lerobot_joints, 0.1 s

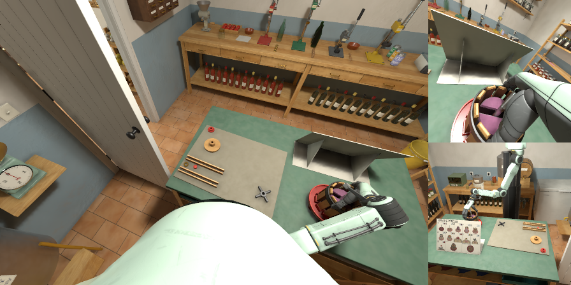R joints 72 24 87 19 -78 -12, 369 -572 152, 15 10 -98, 58 -81 0, 115, tips 19 -21 143, 27 134 144, 5 134 146, -16 128 144. Torso joints 794. Base. Camera 104 1 895, 59 2 -80, 3 -100 0
{"j1.pos": 71.6, "j2.pos": 24.5, "j3.pos": 87.3, "j4.pos": 18.8, "j5.pos": -78.2, "j6.pos": -12.3, "grip.pos": 100, "thumb_x.pos": 19.1, "thumb_y.pos": -21.4, "thumb_z.pos": 142.8, "index_x.pos": 27.3, "index_y.pos": 133.7, "index_z.pos": 144.1, "middle_x.pos": 5.1, "middle_y.pos": 133.6, "middle_z.pos": 145.9, "ring_x.pos": -16.4, "ring_y.pos": 128.1, "ring_z.pos": 144.3, "t1.pos": 793.6, "forward.pos": 0.0, "left.pos": 0.0, "turn_left.pos": 0.0}

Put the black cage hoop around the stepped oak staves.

{"j1.pos": 71.6, "j2.pos": 24.3, "j3.pos": 86.8, "j4.pos": 18.9, "j5.pos": -77.5, "j6.pos": -12.5, "grip.pos": 100, "thumb_x.pos": 16.7, "thumb_y.pos": -5.9, "thumb_z.pos": 145.8, "index_x.pos": 26.5, "index_y.pos": 115.5, "index_z.pos": 149.3, "middle_x.pos": 5.6, "middle_y.pos": 120.7, "middle_z.pos": 147.9, "ring_x.pos": -15.5, "ring_y.pos": 124.5, "ring_z.pos": 145.2, "t1.pos": 793.7, "forward.pos": -0.1, "left.pos": 0.0, "turn_left.pos": 0.0}
